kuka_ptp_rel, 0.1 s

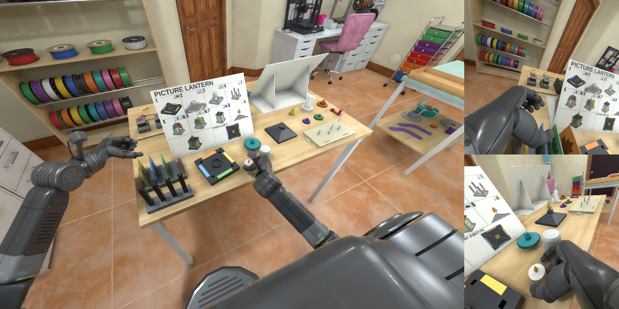R joints -4 22 -13 113 -21 -62 111, 471 -287 877, 68 27 -69, 37 -93 0, 32, tips 15 14 124, 15 80 125, 6 43 74, -10 40 66, -22 39 60. L joints 33 32 -28 98 48 -48 64, 580 123 1030, 21 -79 -57, -97 -26 0, 50, tips 15 -14 124, 21 -79 126, 4 -80 125, -12 -80 122, -28 -82 109. Torso joints 377. Base. Head -23 48. Camera 65 -30 1467, 61 -26 -75, -38 -92 0

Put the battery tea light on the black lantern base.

R: PTP_REL {A1 -0.01, A2 -0.01, A3 0.03, A4 0.09, A5 0.03, A6 -0.07, A7 -0.06}
R: GRIP(25.9)
L: PTP_REL {A1 0.06, A2 0.01, A3 0.02, A4 0.06, A5 0.01, A6 -0.09, A7 0.05}
